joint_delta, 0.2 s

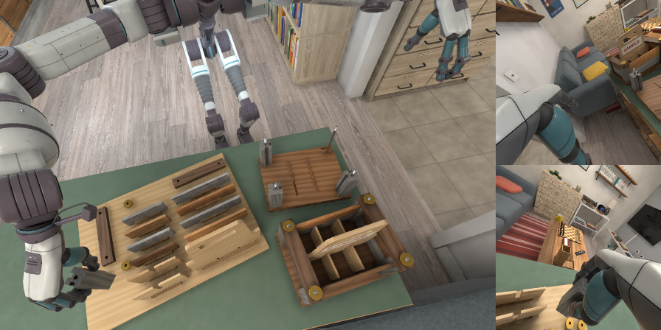R joints 140 60 -100 80 66 -71 57, 903 -535 941, 0 0 -100, 84 -54 0, 30, tips 22 32 153, 33 82 154, 10 81 154. L joints 84 71 -13 110 71 -94 24, 679 498 1046, 0 1 -100, -100 -1 0, 119, tips 21 14 152, 30 -130 154, 6 -130 154. Torso joints 276. Camera 1088 -155 1523, -49 11 -86, 34 94 -7

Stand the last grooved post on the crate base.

R548487505494525456478485t503533488i498484495m499482493 L505499499499500497499500 T498
